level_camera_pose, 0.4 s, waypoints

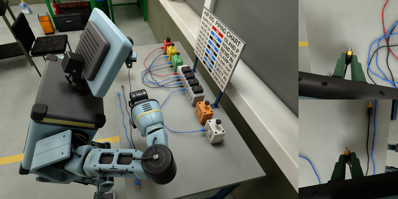R -19 764 474, 11 97 -23, -90 0 -45, 14. L -136 761 1013, 1 97 26, 100 0 -3, 14. Base. Camera 861, 0 74 67, 100 0 0
R495691368511597477410500455014 L466690503501597526600500497014 B500500500

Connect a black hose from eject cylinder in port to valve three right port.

R527679369519597483433500425000 L499679490510597524592500462000
